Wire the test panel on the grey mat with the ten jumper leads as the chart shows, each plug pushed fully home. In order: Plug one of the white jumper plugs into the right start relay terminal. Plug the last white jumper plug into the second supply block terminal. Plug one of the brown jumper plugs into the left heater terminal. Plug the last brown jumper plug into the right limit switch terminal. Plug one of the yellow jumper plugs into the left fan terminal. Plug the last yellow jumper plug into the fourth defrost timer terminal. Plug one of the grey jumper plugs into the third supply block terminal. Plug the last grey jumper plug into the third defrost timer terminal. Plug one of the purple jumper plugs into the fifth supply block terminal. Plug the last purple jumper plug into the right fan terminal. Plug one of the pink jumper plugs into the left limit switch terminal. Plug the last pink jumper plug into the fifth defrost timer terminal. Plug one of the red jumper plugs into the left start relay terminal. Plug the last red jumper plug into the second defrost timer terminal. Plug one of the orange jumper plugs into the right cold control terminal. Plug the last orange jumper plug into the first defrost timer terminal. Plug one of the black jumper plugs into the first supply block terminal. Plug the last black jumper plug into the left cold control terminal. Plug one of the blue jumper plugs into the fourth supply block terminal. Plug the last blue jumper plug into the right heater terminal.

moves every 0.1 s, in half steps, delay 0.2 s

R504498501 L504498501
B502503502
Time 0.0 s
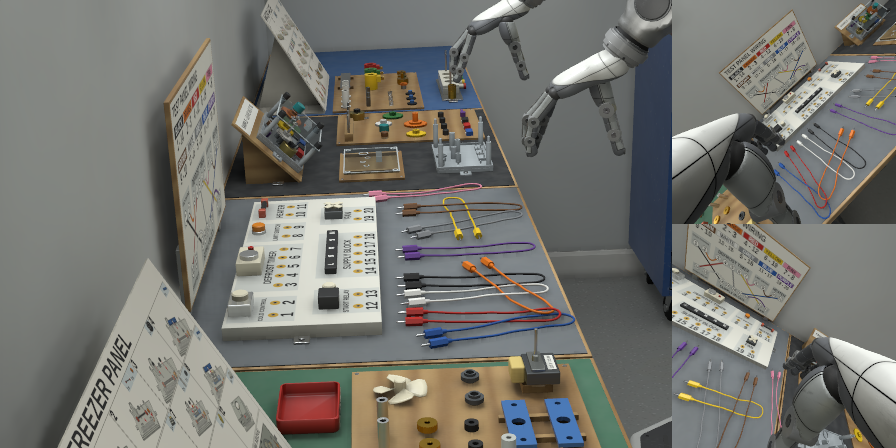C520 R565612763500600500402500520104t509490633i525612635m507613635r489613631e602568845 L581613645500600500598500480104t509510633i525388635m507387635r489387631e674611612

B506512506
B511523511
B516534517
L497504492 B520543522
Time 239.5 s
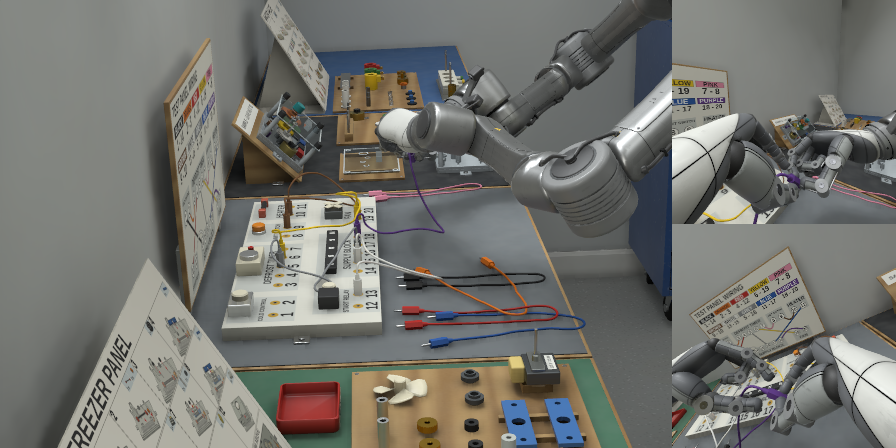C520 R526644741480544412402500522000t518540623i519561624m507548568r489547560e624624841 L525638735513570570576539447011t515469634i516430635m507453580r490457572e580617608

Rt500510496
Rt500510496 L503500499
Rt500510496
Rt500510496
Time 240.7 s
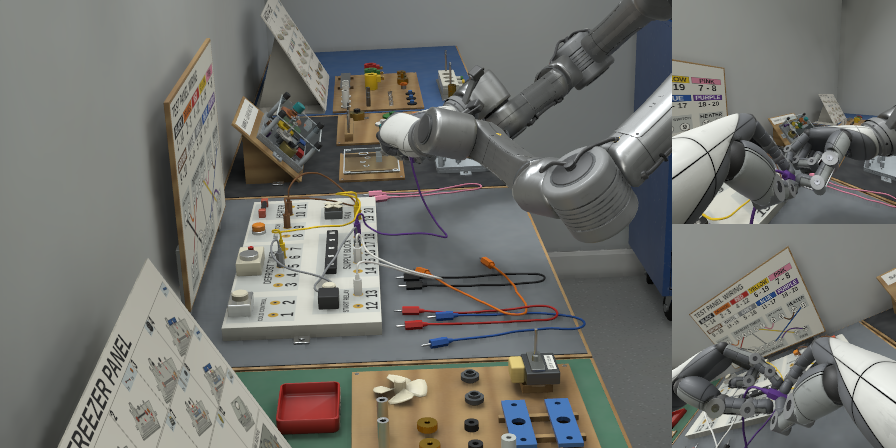C520 R526644741480544412402500522000t518540623i519561624m507548568r489547560e624624841 L526640737513570570576539447005t516464635i516433636m507453580r490457572e580620611

Rt500514493i502487493 Lt500500499i501509499
Rt501516493i503486492 Lt500501499i501511498
Rt501518491i504484490 Lt500497499i501508498
Rt501520490i503482489 L502500501t502483495i503519493m500500498r500500498
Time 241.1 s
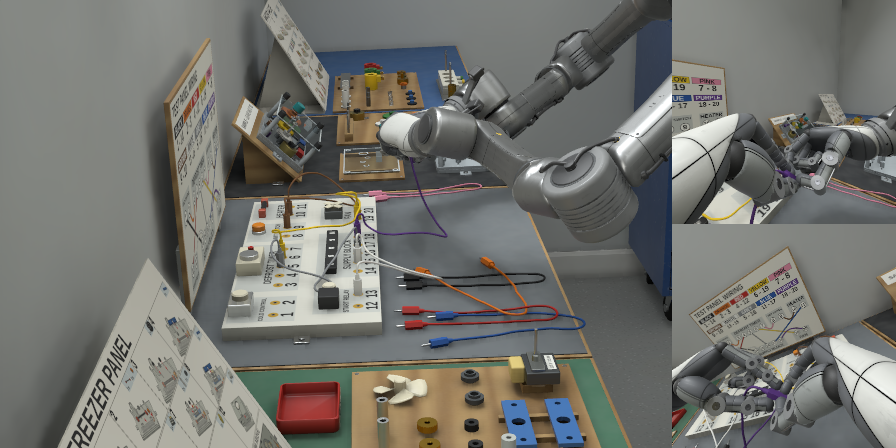C520 R526644741480544412402500522000t518540623i519561624m507548568r489547560e624624841 L526640737513570570576539447002t516463635i517437637m507453580r490457572e580620611

Rt501521490i503481489 Lt504470488i506531485m500500496r500500497
Rt501521490 Lt505460481i508540477r500500497
Rt501521490 Lt505461481m500500497r500500497
Rt501521489 Lt505461481m500500497r500500497
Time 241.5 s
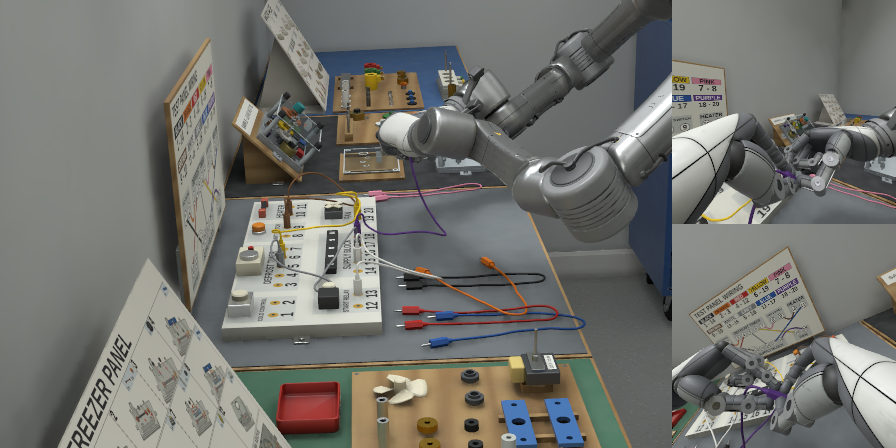C520 R526644741480544412402500522000t518540623i520561624m507548568r489547560e624624841 L525640737513570570576539447000t516462634i517440636m507453578r490457570e580620611

Rt501521489 Lt505462481m500500497r500500497
Rt501517492i502485491 Lt505462481m500500497r500500497
Rt500507497i500494497 Lt505462481m500500497r500499497
Rt500499500i501500500 Lt505462481m500500497r500499497
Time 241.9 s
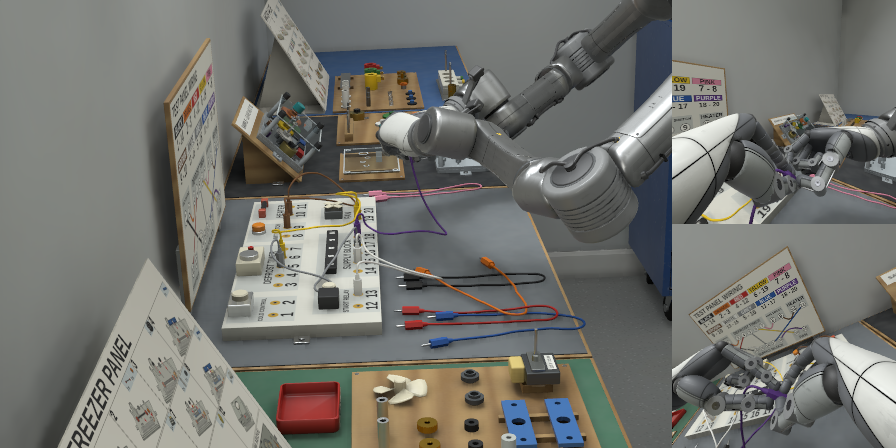C520 R526644741480544412402500522000t518541623i520561624m507548568r489547560e624624841 L525640737512570570576539448000t517461634i518440636m507453574r490457565e580620611

Ri501501500 Lt505462481m500500497
Rt500499500i501501500 Lt505462481m500500497r500499498
Rt500499500i500502500 L504500500t505462481m500499498
Rt500497500i500504500 Lt505462481i508539477m500499498r499499499
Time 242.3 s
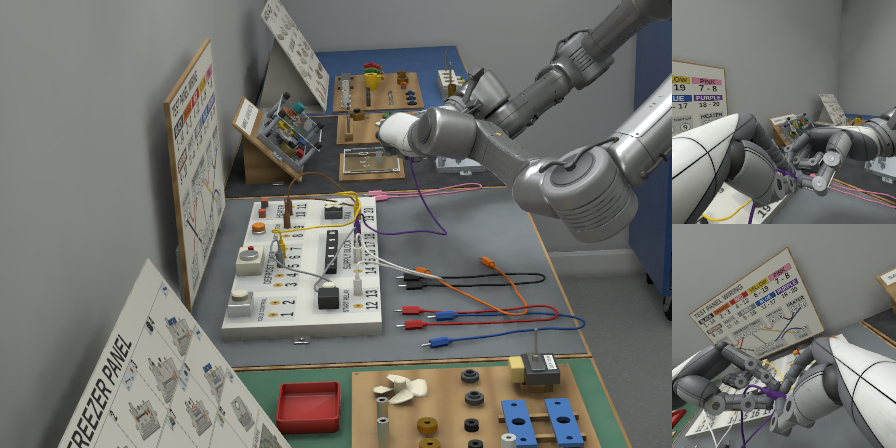C520 R526644741480544412402500522000t518539623i520561624m507548568r489547560e624624841 L525640737513570570576539447000t517461634i518440636m507453570r490455562e580620611

Rt499493499i499508500m500499503r500499503 Lt505462481r499498499
Rt499492499i498512500m500499506r500498506 Lt505462481
Ri497511501m500500506r500497507 Lt505462481
Rt500498500i499503500m500500507r500499506 Lt505462481
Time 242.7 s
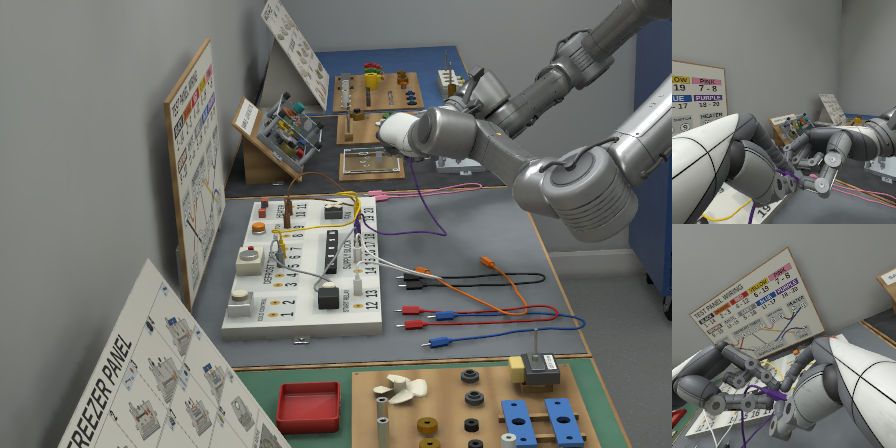C520 R526644741480544412402500522007t517534622i520567623m507548570r489546562e624624841 L525640737513570570576539447000t517461634i517440636m507451568r489453560e580620611

Ri500498500m500500506r500499504 Lt505462481
Rr500500503 Lt505462481
Ri500498500 Lt505462481
Rm499500501 Lt505462481
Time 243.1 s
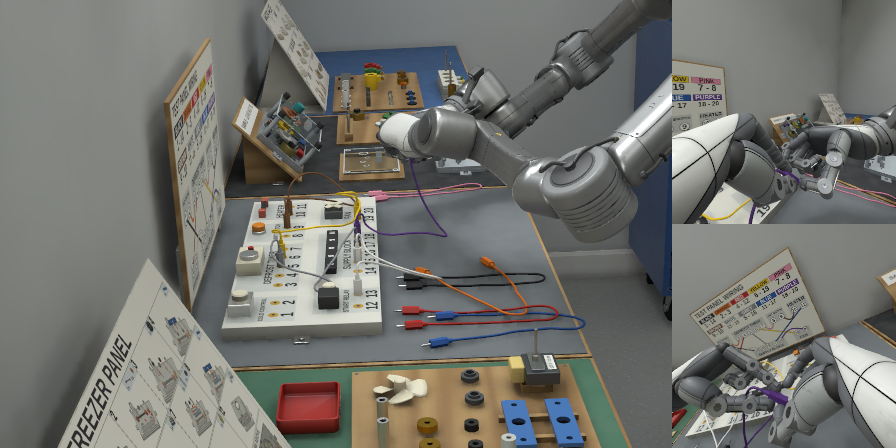C520 R526644741480544412402500522013t516530622i518572623m507547579r489543570e624624841 L526641737513570570576539447000t517461634i517440636m507451568r489453560e580620611

R504496506 L501496496t505462481
R506494517m500500501 L502494494t505462481
R512490537 L502488494497498501500t505462481
R516486553 L500482496495496502500t505462481
R512486552504508500500 L494478498492496503500t504462481
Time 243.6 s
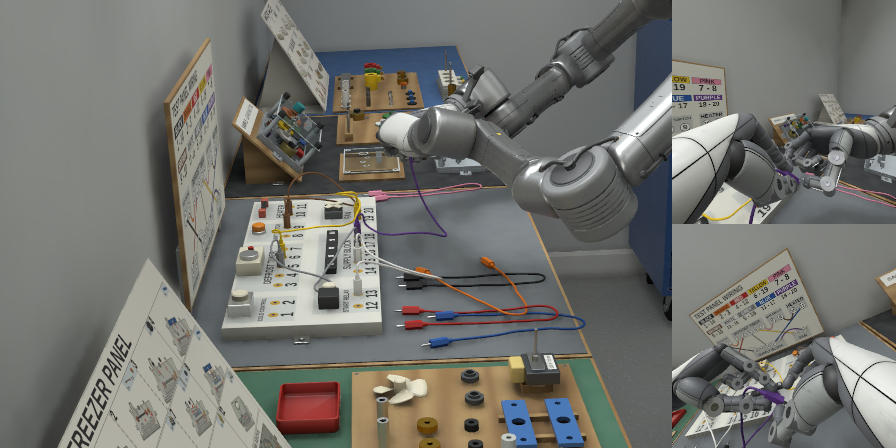C520 R527643743480544412402500522012t516531622i518571624m507547580r489544571e625623842 L525640736513570570576539447000t517461634i517440636m507451568r489453560e580620610

R505490543512516496500 L490474503488494504500t504462481
R496500537523524492500e491470514 L484478509486492503500t504462481
R488506538532528489500e470462512 L477484515483492504500t504462481
R477512543540516485500e445436515 L472488522479490505500t504462481
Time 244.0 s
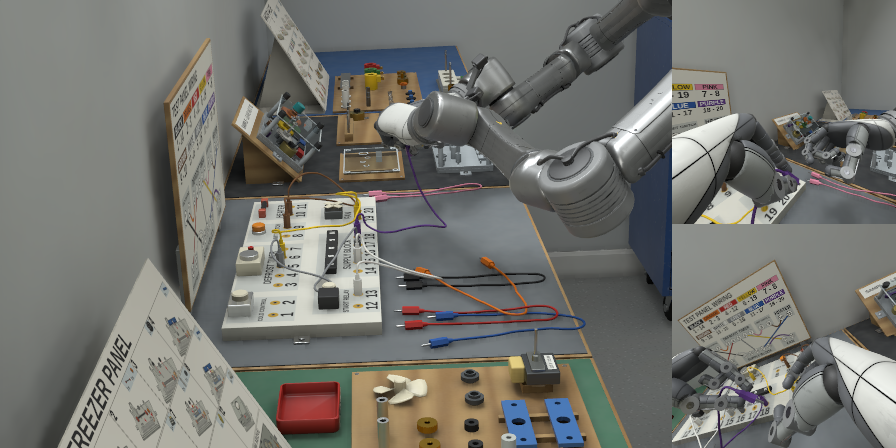C520 R528641754476548416404500528012t516531622i518571624m507547580r489544571e630617848 L524636736509575566577537448000t517461634i517440636m507451568r489453560e579618611

R467520547545498483500e429410518 L470494527477488504500t504462481
R466520543544480485500 L470502529477486504500t504462481
R469518535539464487500 L471506530477486504500t504462481
R472514528533456491500 L474508529476486501500t504462481
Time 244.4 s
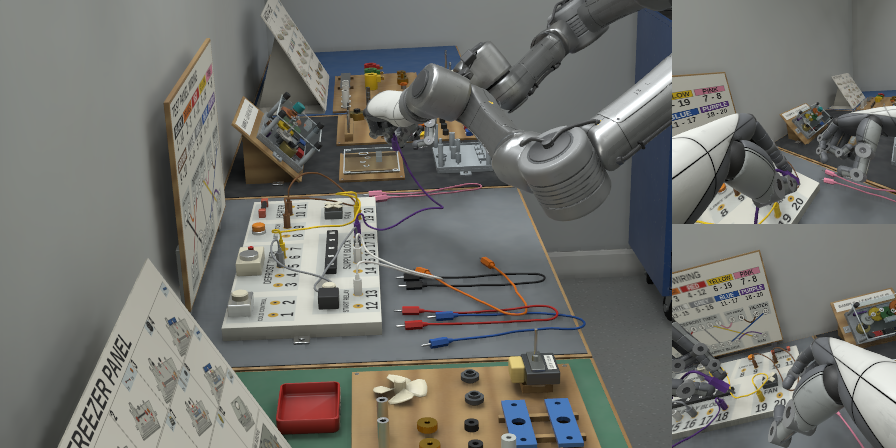C520 R523646764473571435407500538012t516531622i518571624m507547580r489544571e621604851 L517634741503584555580531448000t517461634i517440636m507451568r489453560e572614620

R476512523530452494500 L475512527476486501500t504462481
R480512518525450497500 L477516526477486500500t504462481
R482510514522448500500 L478518524477484500500t504462481
R483510511520448503500e432416470 L478522524477484500500t504462481
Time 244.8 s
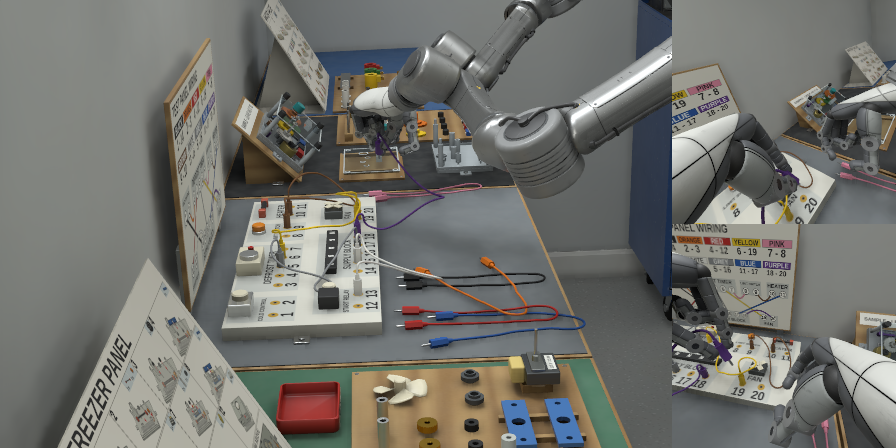C520 R517651771496587451400500507012t516531622i518571624m507547580r489544571e609585852 L510637747497592539585523452000t517461634i517440636m507451568r489453560e566610633

R486510509518450505500e429406462 L481524521477486498500t504462481
R488506508516456504500 L485520516482488497500t504462481
R491504507514464503500e438424450 L491518512486488497500t504462481
R493502506513468505500e455460461 L492514510488490498500t504462481
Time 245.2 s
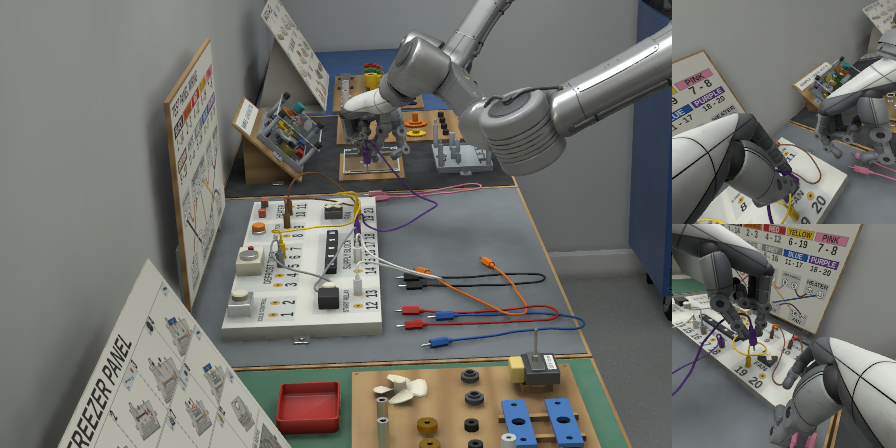C520 R514655775511593465405499469012t516531622i518571624m507547580r489544571e596567847 L505643752496597522590513458000t517461634i517440636m507451568r489453560e563606646

R497506503513462505500e476512480 L494518510485490499500t504462481e495484545
R496508500512452507500 L494522510484488498500t504462481
R496510500510446506500 L494522510484488496500t504462481
R494510504510446508500 L495522509487490495500t504462481
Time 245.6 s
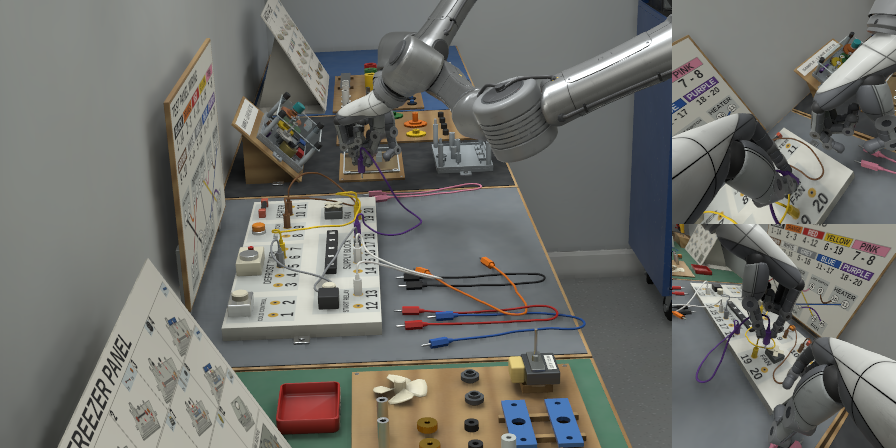C520 R511656777514596477417499444012t516531622i518571624m507547580r489544571e588558840 L503648754497599511593507465000t517461634i517440636m507451568r489453560e562604656

R495510502509446510500 L496518505491492496500t504462481
R495510502509444510500e476546474 L498518499494494500500t504462481
R495510502506444511500e470538467 L500520500496496500500t504462481
R494508504505446510500 L500522500t504462481
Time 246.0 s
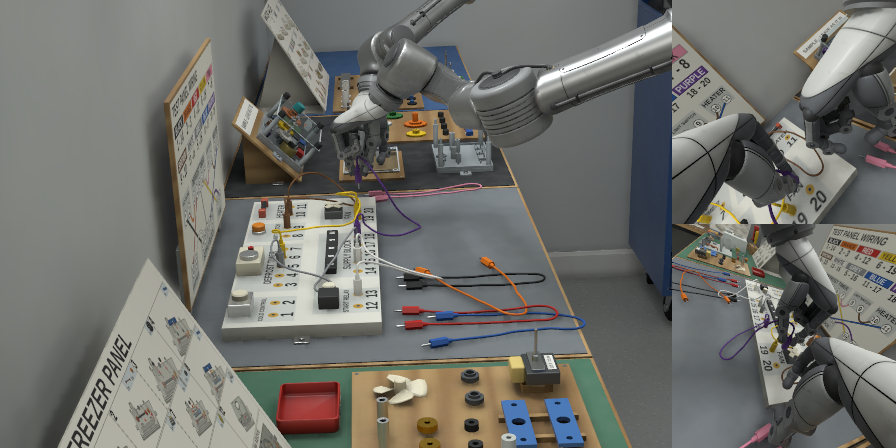C520 R509659779514598490445499416012t516531622i518571624m507547580r489544571e586570838 L501653756500600501596500472000t517461634i517440636m507451568r489453560e562602665

R496510505505446510500 L502520501t504462481
R496510505503446510500 L503516499t504462481
R497510503503448510500 L501510498t504462481
R499510502501450509500 Lt504462481
